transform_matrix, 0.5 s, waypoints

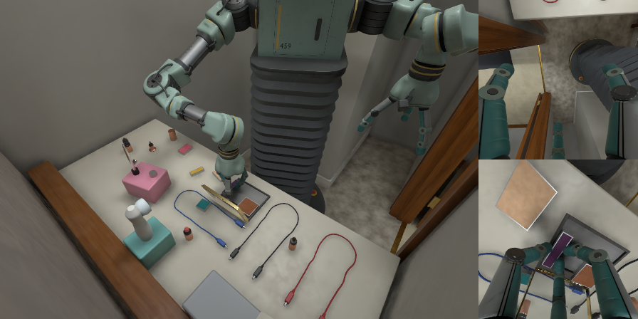R 440 -160 28, 0 0 -100, 45 89 0, 19, tips 0 -20 147, 13 10 145, -13 10 145. L 359 275 260, 0 0 -100, 0 -100 0, 142, tips 0 82 147, 71 -41 147, -71 -41 147. Base. Camera 950 4 652, -71 -18 -68, -22 97 -3
right matrix: -0.891 0.454 -0.002 0.440 0.454 0.891 -0.004 -0.160 0.000 -0.005 -1.000 0.028; gripper: 0.019; thumb: 0.000 -0.020 0.147; index: 0.013 0.010 0.145; middle: -0.013 0.010 0.145
left matrix: 1.000 0.000 -0.002 0.359 0.000 -1.000 -0.001 0.275 -0.002 0.001 -1.000 0.260; gripper: 0.142; thumb: 0.000 0.082 0.147; index: 0.071 -0.041 0.147; middle: -0.071 -0.041 0.147
base: 0.000 0.000 0.000

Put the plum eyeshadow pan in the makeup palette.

right matrix: -0.902 0.431 -0.003 0.441 0.431 0.902 -0.005 -0.160 0.001 -0.006 -1.000 0.026; gripper: 0.017; thumb: 0.000 -0.019 0.146; index: 0.013 0.009 0.145; middle: -0.013 0.008 0.145
left matrix: 1.000 0.000 -0.002 0.359 0.000 -1.000 -0.002 0.275 -0.002 0.002 -1.000 0.260
